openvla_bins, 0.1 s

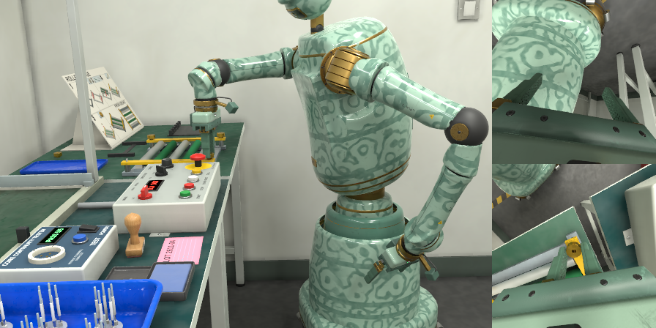R -106 -33 1499, 3 97 26, -27 26 -93, 26. L 387 302 1465, -26 62 74, -88 17 -45, 110. Base. Camera 1165, -4 -97 -25

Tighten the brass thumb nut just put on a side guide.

128 128 128 130 171 139 41 128 128 128 128 128 128 255 128 128 128
